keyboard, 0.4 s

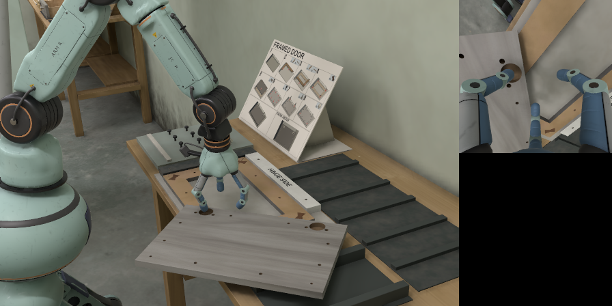R -55 658 1190, 0 99 14, 84 -7 54, 79, tips 0 -48 147, 41 24 146, -41 24 147. Base. Camera 699, -2 41 91, 100 5 0

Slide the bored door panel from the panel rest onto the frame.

> f8
